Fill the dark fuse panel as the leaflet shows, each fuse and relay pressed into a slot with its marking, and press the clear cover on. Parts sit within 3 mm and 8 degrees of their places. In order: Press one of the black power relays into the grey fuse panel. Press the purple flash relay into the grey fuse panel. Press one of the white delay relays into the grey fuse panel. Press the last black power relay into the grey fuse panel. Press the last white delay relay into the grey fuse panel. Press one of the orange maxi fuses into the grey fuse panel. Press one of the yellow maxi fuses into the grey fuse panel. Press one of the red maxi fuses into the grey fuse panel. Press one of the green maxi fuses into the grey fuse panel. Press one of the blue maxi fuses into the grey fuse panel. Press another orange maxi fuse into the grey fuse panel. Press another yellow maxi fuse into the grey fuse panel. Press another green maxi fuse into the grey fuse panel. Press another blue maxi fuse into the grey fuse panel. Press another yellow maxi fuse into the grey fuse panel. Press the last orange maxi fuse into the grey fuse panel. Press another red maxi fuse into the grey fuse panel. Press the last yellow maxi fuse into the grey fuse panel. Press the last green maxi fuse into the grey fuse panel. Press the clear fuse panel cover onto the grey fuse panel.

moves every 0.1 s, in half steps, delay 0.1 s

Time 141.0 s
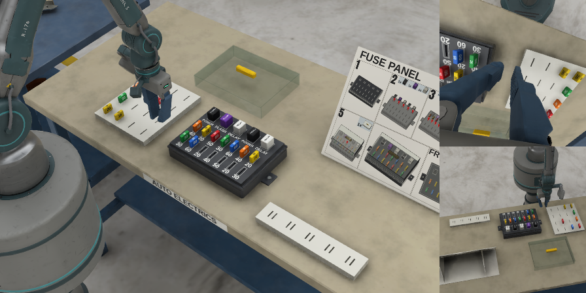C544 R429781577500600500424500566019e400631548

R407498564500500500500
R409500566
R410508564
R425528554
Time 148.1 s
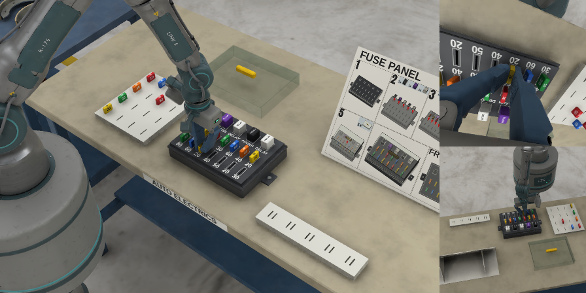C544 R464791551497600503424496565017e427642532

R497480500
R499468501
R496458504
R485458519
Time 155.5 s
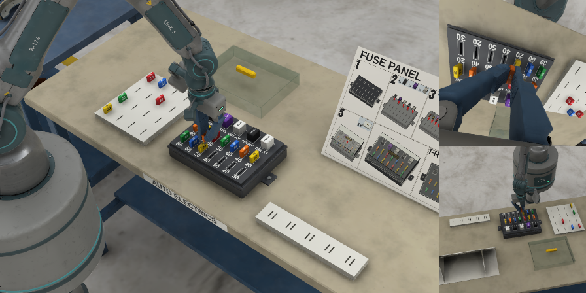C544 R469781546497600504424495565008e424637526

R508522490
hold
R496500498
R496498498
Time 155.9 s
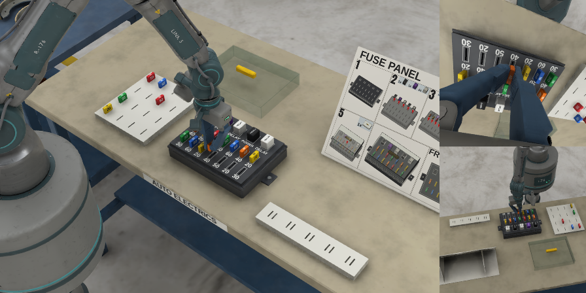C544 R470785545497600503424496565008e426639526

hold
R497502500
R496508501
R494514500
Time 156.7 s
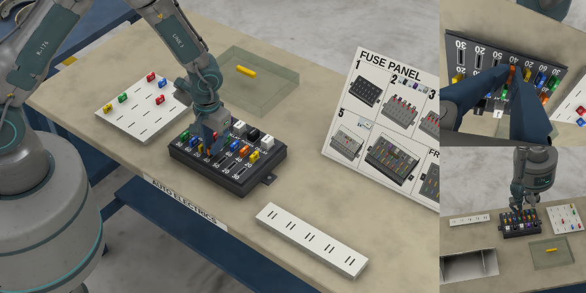C544 R470789545497600503425496566007e429642527

R497518500
R497520500
R497520500
R497518500
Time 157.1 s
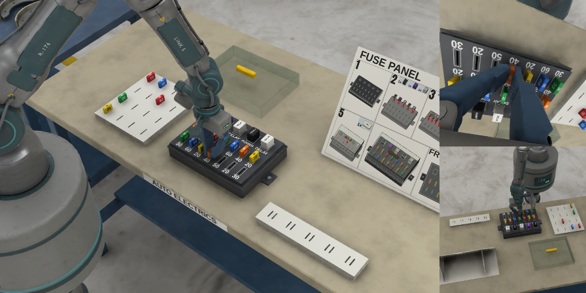C544 R470791545497600503424496565007e430643528

hold
R496510498
R497500497
R497496497
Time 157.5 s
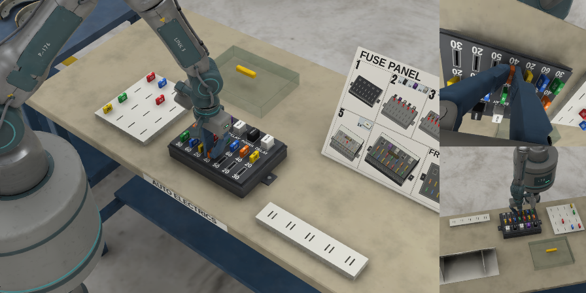C544 R470791545497600503424496565007e430643528

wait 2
R497496500500500500515
R497496500500500500508
R497490500
R496480501
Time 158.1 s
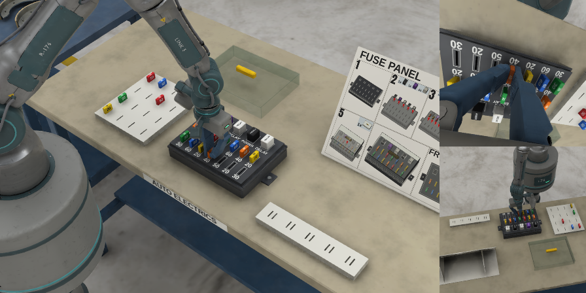C544 R470791545497600503424496565014e430643528

R496466498
R494458503
R488460516
R474468537
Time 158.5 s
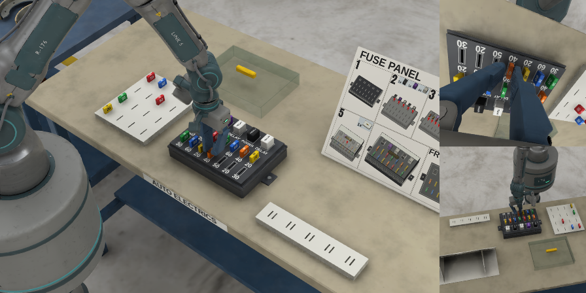C544 R469785546497600503425496565016e425638527

R459480562
R448490580499500499503
R444496589
R443498592
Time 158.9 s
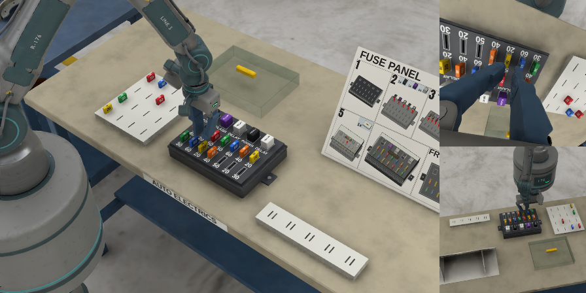C544 R461781560498600502424497565018e418636536

R443498592500500500500
R443498592499500499500
R443496592
R442496591501500499500
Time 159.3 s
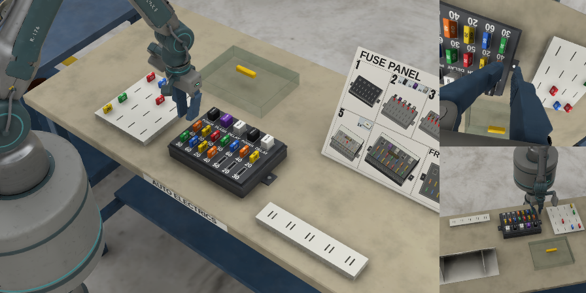C544 R449781579499600501424499565019e411637547

R442498591502500499500
R442498591
R443502590499500498500
R446508587
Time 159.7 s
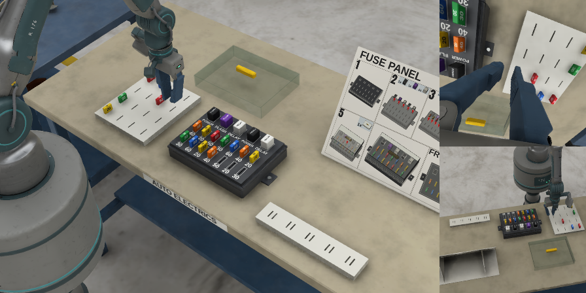C544 R437781598500600500424500566019e403639558

R454528572
R466544553
R482546528
R492534509
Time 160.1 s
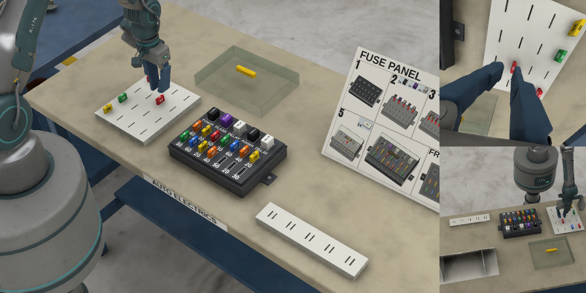C544 R429788612500600499425501566019e401646568

R497516500
hold
R500498497
hold
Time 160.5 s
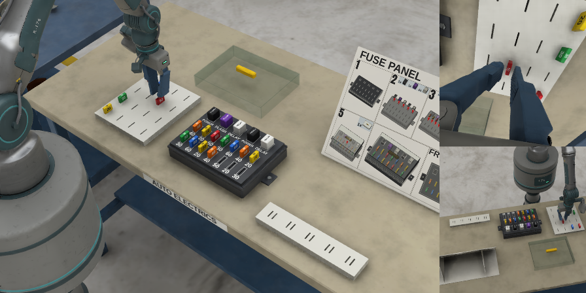C544 R428792613500600500424500566019e402647569

R499500498
R502508499
R503518497
R503526497
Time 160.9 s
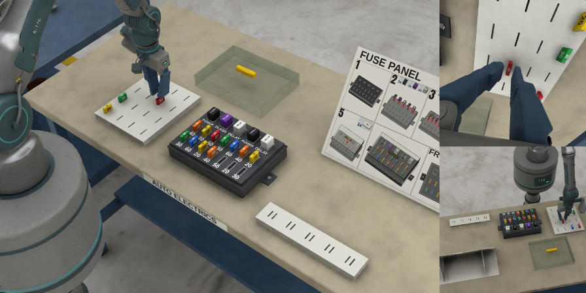C544 R429793612500600500424500566019e403649570

R500530497
R499526496
R502516496
R502506496
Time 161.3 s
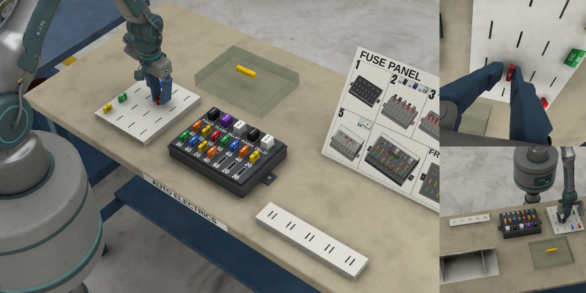C544 R429799612500600500424500566019e404653572

hold
hold
R499496498500500500481
hold
R499498498
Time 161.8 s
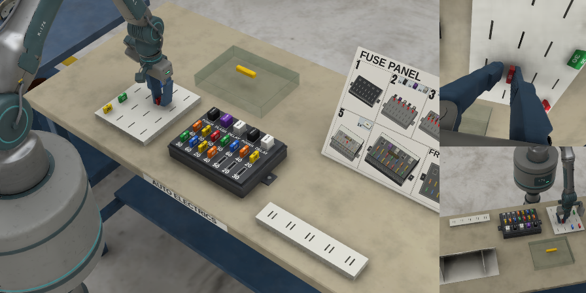C544 R429800612500600500424500566019e405653572

hold
hold
hold
R499494498
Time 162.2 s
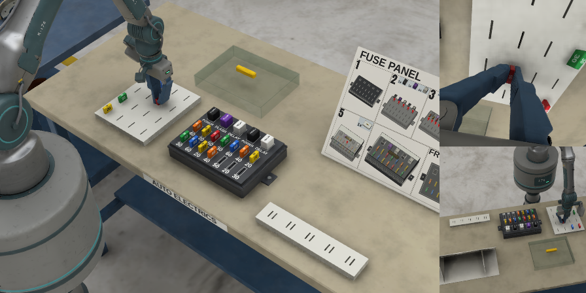C544 R429800612500600500424500566008e405653572

R499476498
R500450497
R507422486
R516406473
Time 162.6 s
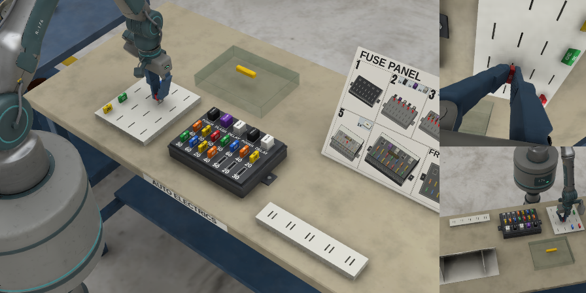C544 R430791611500600500424500566008e402646568

R532418446
R548444424501500502500
R558474408
R562490404
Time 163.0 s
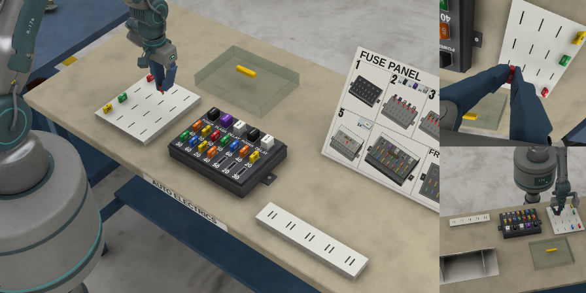C544 R439778597499600502424498565008e404637554

R562498400498500501500
R561498400
R560498399501500501500
R560498399
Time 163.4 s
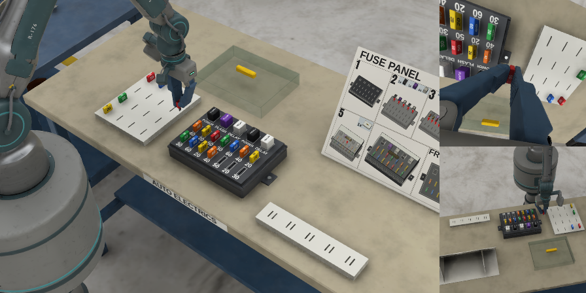C544 R452778577498600502424497565008e412635543

R561498400500500500500
R560498402
R561498404500500500500
R561500404
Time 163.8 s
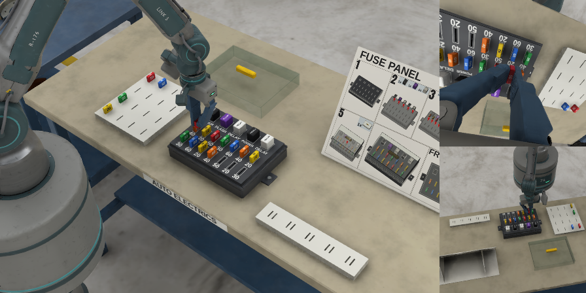C544 R465778556497600504424495565008e420635531

R555508409
R546518423
R530526450
R514530476
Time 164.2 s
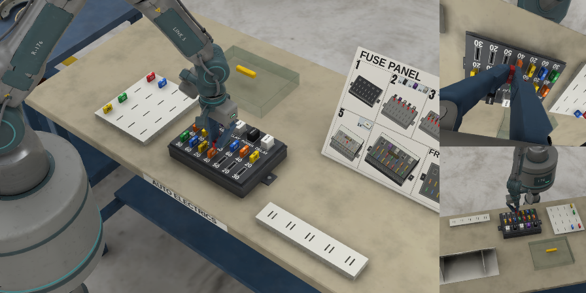C544 R476782541497600504424495565008e427639523

R502520493
hold
hold
R499496499500500500500
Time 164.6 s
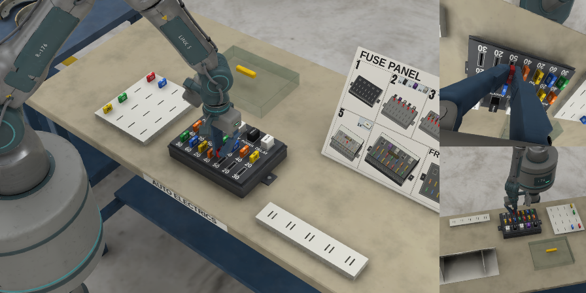C544 R476785540497600503424496565008e429640523

hold
hold
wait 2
R496496501
R494496503
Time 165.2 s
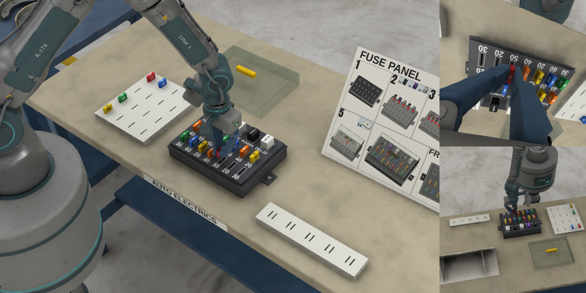C544 R476785540497600503424496565008e429641523

hold
hold
hold
R499506499
R499512499
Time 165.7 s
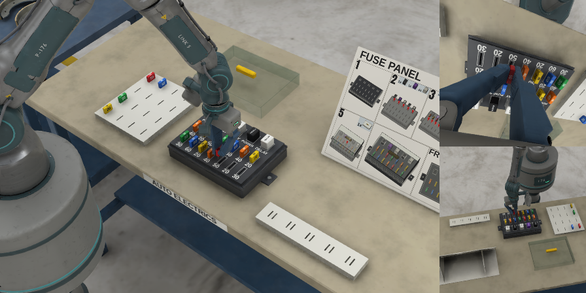C544 R476785540497600503424496565008e429641523

R499514499
R499512499
R496514498
R496516498
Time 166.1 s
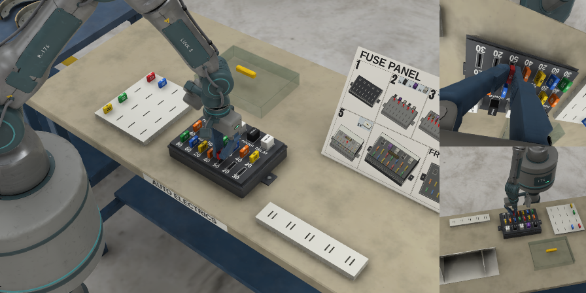C544 R476788540497600503424496565008e431643524

R497516500
R497518500
R497520500
R497522500
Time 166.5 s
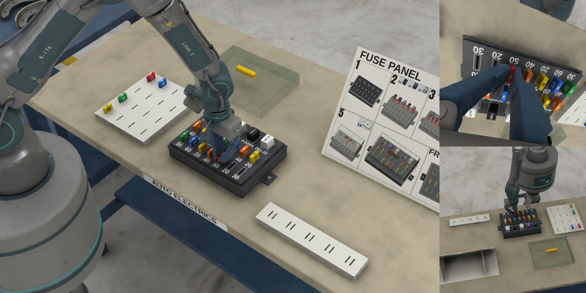C544 R476791540497600503424496565007e433645524

hold
hold
R497506500
R496498498
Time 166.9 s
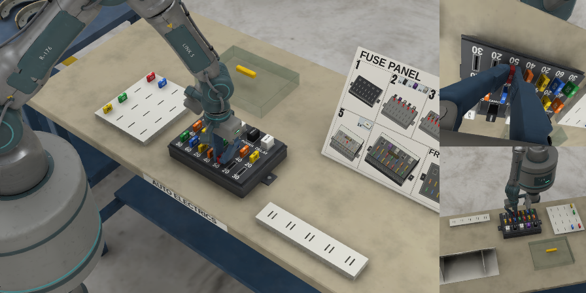C544 R476791540497600503424496565007e433645524

R496496498
hold
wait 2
R497496500500500500515
R497496500500500500508
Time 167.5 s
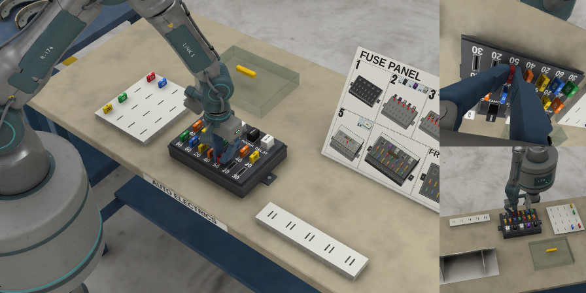C544 R476791540497600503424496565007e433645524

R497490500
R496480501
R497466500
R493458501
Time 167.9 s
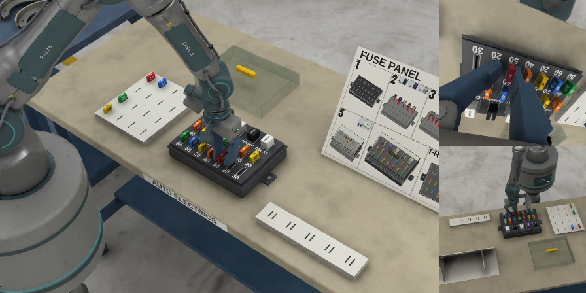C544 R476789540497600503424496565023e431642524

R480458513
R459466529
R436480548
R418492561
